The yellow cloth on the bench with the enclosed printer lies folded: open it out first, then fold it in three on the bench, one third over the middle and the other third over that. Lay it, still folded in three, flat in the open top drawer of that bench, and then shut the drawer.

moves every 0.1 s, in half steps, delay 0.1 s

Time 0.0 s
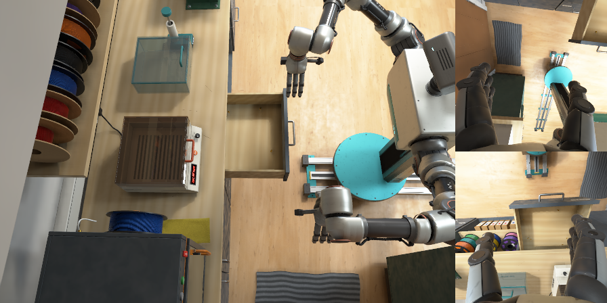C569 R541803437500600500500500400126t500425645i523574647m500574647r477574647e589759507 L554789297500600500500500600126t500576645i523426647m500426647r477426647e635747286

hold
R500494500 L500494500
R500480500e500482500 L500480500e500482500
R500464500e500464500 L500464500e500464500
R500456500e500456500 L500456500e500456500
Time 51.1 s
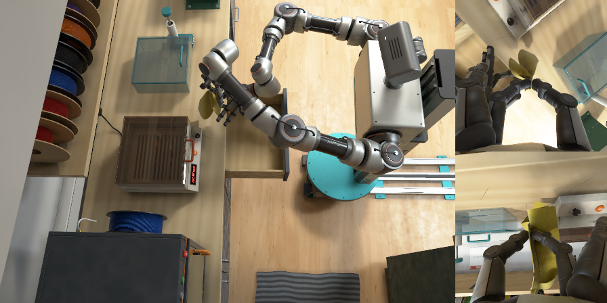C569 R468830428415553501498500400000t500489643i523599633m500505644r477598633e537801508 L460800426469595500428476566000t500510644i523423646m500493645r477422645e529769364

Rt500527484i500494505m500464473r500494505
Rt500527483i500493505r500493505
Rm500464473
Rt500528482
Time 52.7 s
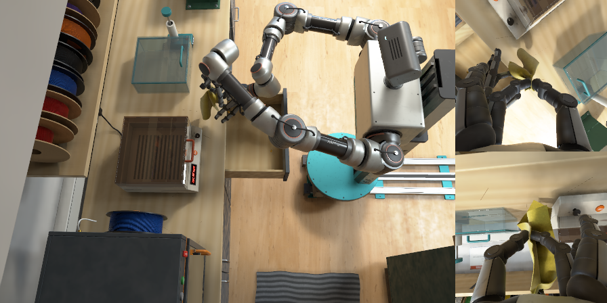C569 R468830428415553501498500400000t500489644i523582643m500504644r477584643e537801508 L460800426469595500428476566000t500510644i523423646m500493645r477422645e529769364

hold
hold
R495488518518486495500 L496500498490526499500
R489478538537474490500 L492500495480552499500
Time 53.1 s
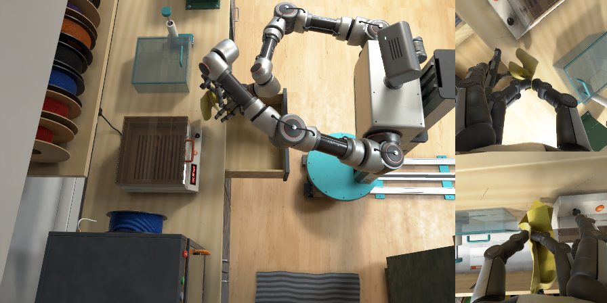C569 R468830428415553501500502400000t500489644i523578645m500504644r477584643e537800510 L460800426469595500430477568000t500510644i523423646m500493645r477422645e529769365

R486472548543468489500 L493498497477560498500t500486493m500521489
R484472546545468488500 L493498497478558500500t500483491m500525486
R483470544545466488500 L491500497479552501500t500480489m500529482
R481468541546466489500 L487500494482542505500t500477487m500532479
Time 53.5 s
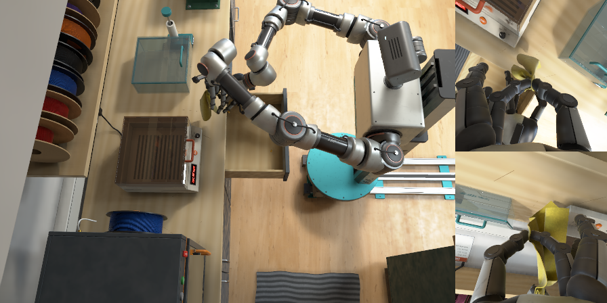C569 R465824438420560500524533409000t500489644i523578645m500504644r477584643e540791517 L458800425469595498466491594000t500510644i523423646m500493644r477422645e529769367

R476464537547464491500e512452511 L485500495484530508500t500474484m500536474
R469462532548462493500 L482502495488518510500t500472482m500539470
R464456528549460494500 L478504495491504515500t500474484m500536474r500501500
R461454525550458496500 L473504496494492520500t500479488i500502501m500530481r500502501
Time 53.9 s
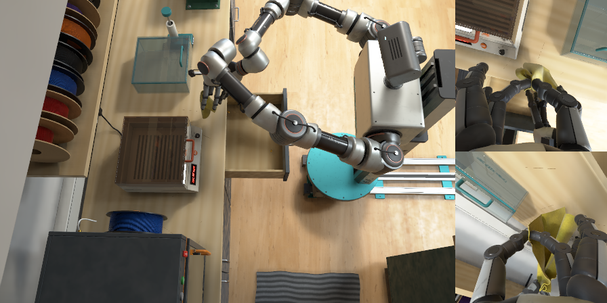C569 R459817446424565501549559436000t500489644i523578645m500504644r477584643e543782518 L455800424462593494485500599000t500510644i523423646m500494644r477422645e529768367

R456456524547458498500 L466504496495488522500t500484492i500504501m500522488r500503501
R448460522543462501500 L457504497495488522500t500487494i500503501m500518491r500503501
R430468517537470505500 L442508499495488525500t500486493i500500499m500520489r500501500
R421478511530478509500 L432510501495490525500t500482491i500497499m500525486r500499499
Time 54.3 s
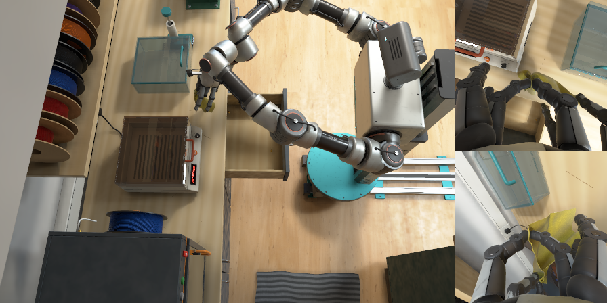C569 R449807451424565501563573476000t500489644i523578645m500504644r477584643e542777515 L446801423449585487477501597000t500510644i523426647m500493645r477425646e530769371

R439488506518486510500 L444508503496494517500t500479489m500529482r500498499
R466496503507494507500 L468504502499498510500t500477486m500533478r500498499
R481498500503498505500 L481500500498498508500t500474484i500499500m500536474
R483496499503498505500 L484498501497498507500t500475485m500535475
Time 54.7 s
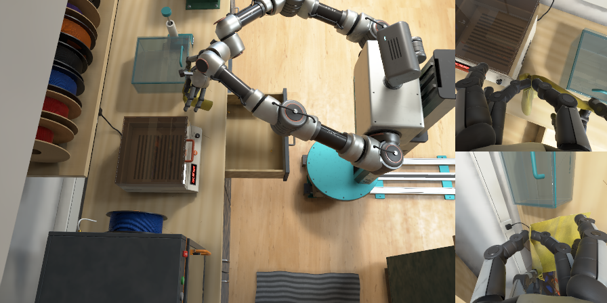C569 R437805452421562502561578490000t500489644i523578645m500504644r477584643e540778510 L436802423441579483473500596000t500510644i523423645m500494644r477424646e531772379

R481498500502498503500 L482502502499498506500t500480489i500503501m500528483r500502501
R479500501502498503500 L481504503499500506500t500486493m500521489r500503501
R478500500502498503500 L480504499499500506500t500487494i500502501m500518491r500502501
R481498500503498505500 L483502499499500506500i500499500r500499500
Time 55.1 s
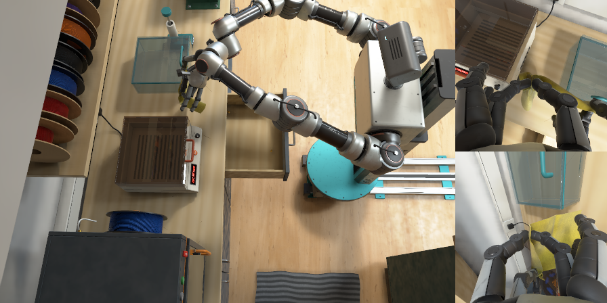C569 R433804452420560502560580493000t500489644i523578645m500504644r477584643e539779508 L432803423438576482472501596000t500510644i523425646m500493645r477425646e532773384

R481496500503498505500 L479484504501500509500i500498499
R481498500504496502500 L477480505502498511500r500498499e522498545
R482500502 L486506500499498506500t500484492i500498499m500522488e513494532
R491512501503498501500 L493530497497498499500t500481490m500527484r500499499e494512494
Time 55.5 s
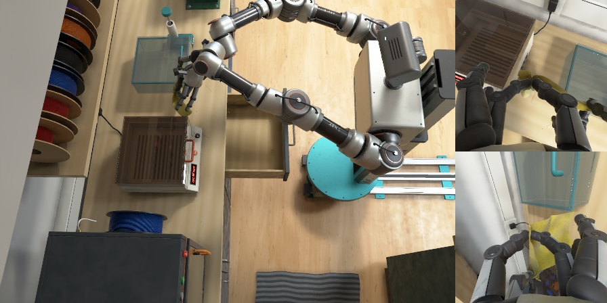C569 R429804452419558501558581496000t500489644i523578645m500504644r477584643e538779505 L427800423434573482471498596000t500510644i523424646m500493645r477424646e536773392

R502526499 L503540498t500478488m500531480e472526461
R507532500502498496500 L508540497499498498500t500482491i500502501m500525486r500501501e469530449
R514536500501498494500 L519554497t500484492i500502501m500523487r500501501
R533556500501498490500 L535562499502502492500m500522488
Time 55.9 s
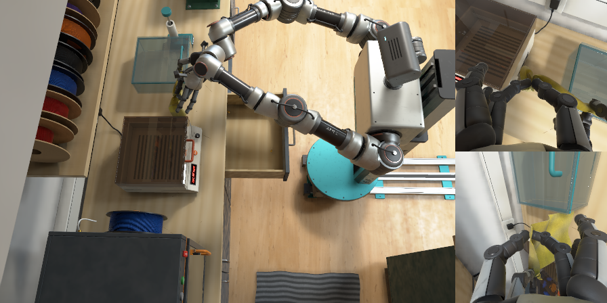C569 R429809452420559501559580498000t500489644i523578645m500504644r477584643e538782507 L428809423435573480470500596000t500510644i523423645m500493645r477423645e530779381

R556576497501500487500 L554576498503504486500m500523487
R567580500501500487500 L564580496505508482500t500481490i500499499m500527484r500499499
R567576500500500488500 L569576496504512481500t500478488m500531480
R567574500500500488500e508516531 L569572496504514481500t500475485m500535476
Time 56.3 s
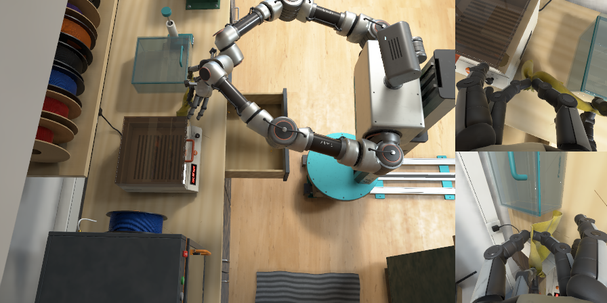C569 R441825452424565501565576499000t500489644i523578645m500504644r477584643e540786515 L440825423441579484475500597000t500510644i523424646m500493645r477424646e524788364

R568574499500500488500e509516528 L568572499505516478500t500472483m500538472
R567570500501500490500e510516527 L565570498505516478500t500471482m500539470
R564566499501500490500 L563566497504516481500
R559556500499500491500 L558556498502516482500t500471481
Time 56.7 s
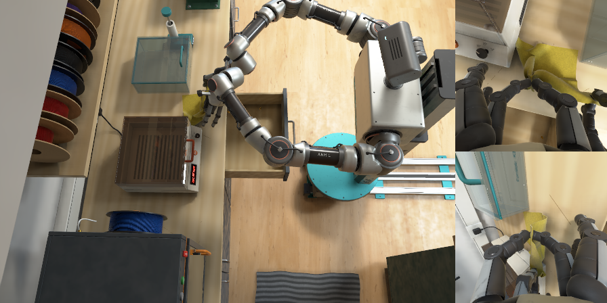C569 R456841452429570501570571499000t500489644i523578645m500504644r477584643e542790521 L455840422451587493486500599000t500510644i523423645m500494645r477423645e522798352

R558554498500500493500 L557548499501516483500
R555560500501500494500 L552544500499516484500
R550560501499500496500 L547542498500516486500
R543554501 L540534500501510487500
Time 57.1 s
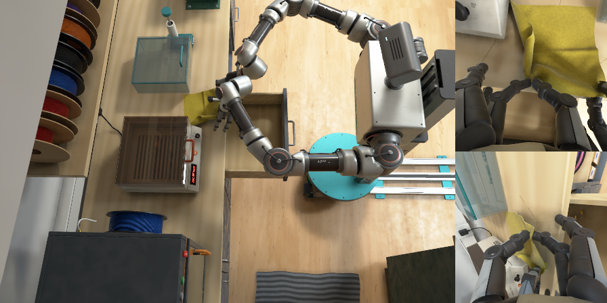C569 R468848451432573501573568500000t500489644i523537652m500504644r477584643e544792524 L468850422460592499498501600000t500510644i523423645m500494644r477423645e522804346

R538546499 L532524501501504490500
R520524501 L518514502500500493500t500473483m500537473
Lt500478488i500502501m500530481r500502501
R500498500499502498500 Lt500484492i500505502m500523488r500505502
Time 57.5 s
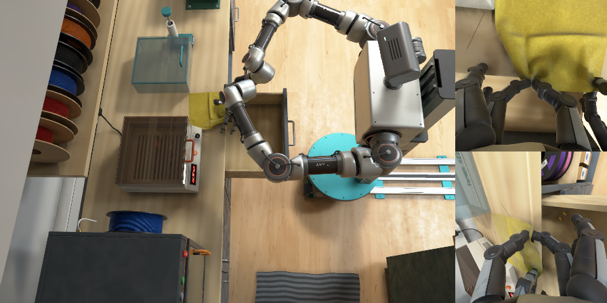C569 R474856451432574501574568499000t500489644i523576646m500504644r477584643e544795526 L474855422465594500501500600000t500510644i523423645m500494645r477423645e522806344

R499498498 Lt500487494i500503501m500519491r500503501
L499500498499502498500i500500501r500500501
Li500498499m500519490r500498499
L500500500500500500500i500497499r500498499
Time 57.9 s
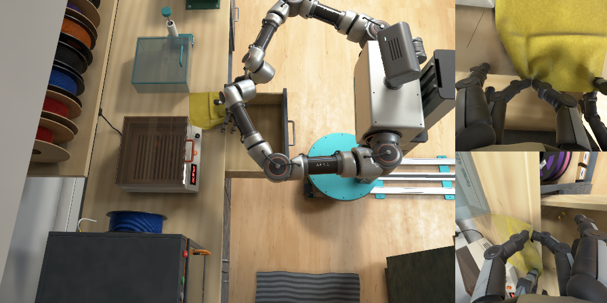C569 R474855451433574501574567498000t500489644i523577645m500504644r477584643e544795526 L474855422466594500502501600000t500510644i523425646m500493645r477425646e522806344

Lr500498499
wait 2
R504502499
R509502499
R510502501
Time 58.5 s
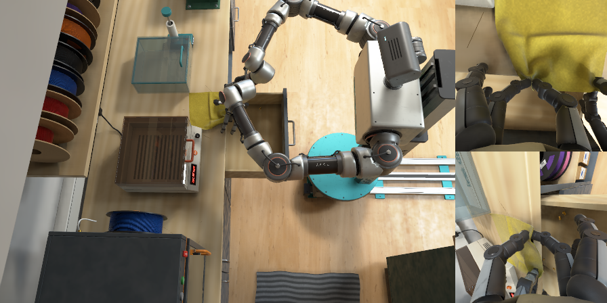C569 R475855451433574501574567498000t500489644i523577645m500504644r477584643e544795526 L474855422466594500501500600000t500510644i523423645m500493645r477422645e522806344

R510502501 Li500499500
R507502500 Lt500490496i500493497m500514494r500494497
Lt500498499i500484491m500503499r500484491
Lt500504500i500481488m500494501r500483490
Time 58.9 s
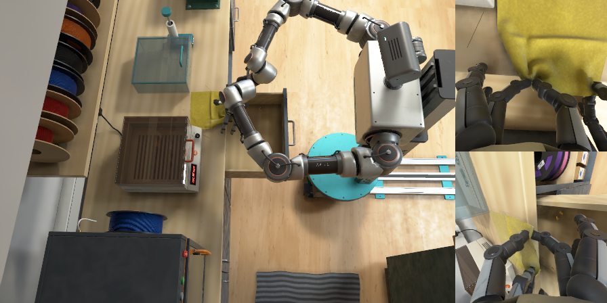C569 R477856451433574501574567498000t500489644i523577645m500504644r477584643e545795526 L474855422466594500502500600000t500510644i523419644m500493645r477420644e522806344

Lt500505500i500486491m500493501r500487491
Lt500506501i500488491m500492502r500488491
Lt500504501i500492494m500495501
Lt500504500m500496500r500493495
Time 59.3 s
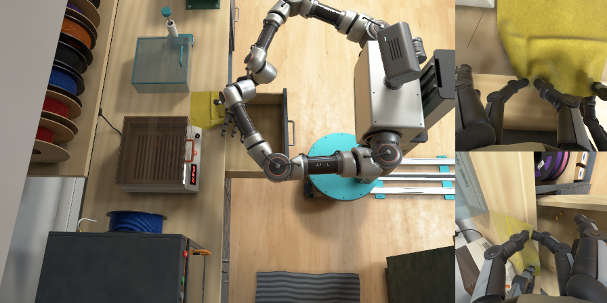C569 R477856451433574501574567498000t500489644i523577645m500504644r477584643e545795526 L474855422466594500501500600010t500515645i523401632m500486647r477402633e522806344

Lt500503500
hold
Lt500503500m500498500
L500498500500498500500t500503500m500497500
